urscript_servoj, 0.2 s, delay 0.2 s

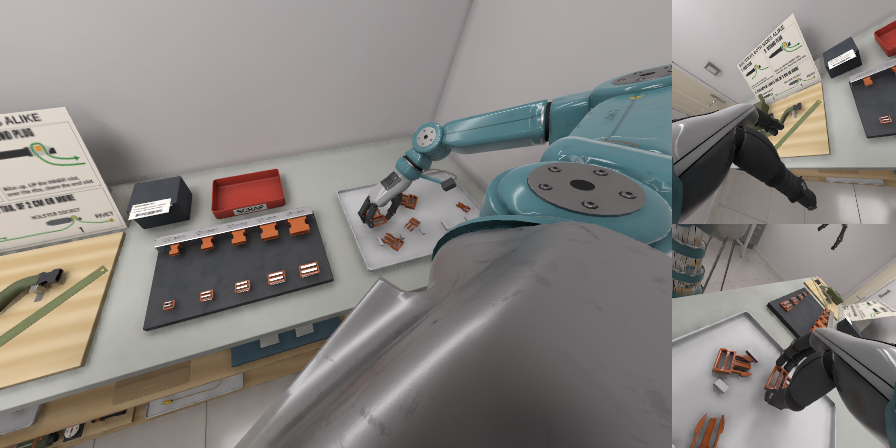R joints 84 103 -110 108 128 -46 -85, 294 -436 37, 1 2 -100, 45 89 2, 37, tips 15 20 124, 23 72 125, 6 72 126. L joints 53 36 -24 129 41 -116 44, 462 226 227, 0 0 -100, -100 0 0, 96, tips 15 12 123, 21 -106 124, 4 -106 125. Torso joints 326. Base. Head -49 52. Camera 111 -57 525, 41 -47 -78, -75 -66 0
servoj([1.4700, 1.7922, -1.9112, 1.8845, 2.2355, -0.8035, -1.4901]) # right
rq_move(156) # right
set_thumb([0.015, 0.020, 0.124]) # right
set_index([0.023, 0.072, 0.125]) # right
set_middle([0.006, 0.072, 0.126]) # right
servoj([0.9167, 0.6285, -0.4177, 2.2538, 0.7214, -2.0197, 0.7675]) # left
rq_move(0) # left
set_thumb([0.015, 0.012, 0.123]) # left
set_index([0.021, -0.106, 0.124]) # left
set_middle([0.004, -0.106, 0.125]) # left
set_torso([0.326])
set_base([0.000, 0.000, 0.0000])
set_head([-0.8504, 0.8993])

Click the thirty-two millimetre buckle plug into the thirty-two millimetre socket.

servoj([1.4576, 1.7959, -1.8747, 1.9518, 2.1795, -0.7788, -1.3972]) # right
rq_move(195) # right
set_thumb([0.016, 0.032, 0.121]) # right
set_index([0.023, 0.067, 0.124]) # right
set_middle([0.006, 0.066, 0.124]) # right
